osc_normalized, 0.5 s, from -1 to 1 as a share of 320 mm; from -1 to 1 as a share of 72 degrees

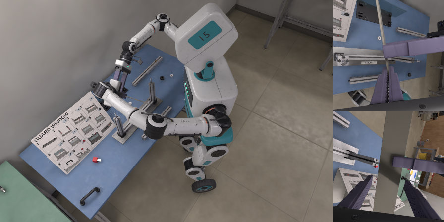R 525 -111 1099, 40 71 -57, 28 50 82, 79. L 485 -70 1103, -27 -50 -82, -41 -71 57, 3. Base. Camera 360 768 2116, -7 -57 -82, -99 15 -1

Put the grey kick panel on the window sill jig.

[-0.055, -0.096, 0.078, 0.000, 0.000, 0.000, -0.24, 0.000, 0.000, 0.000, 0.000, 0.000, 0.000, 0.99, 0.000, 0.000, 0.000]
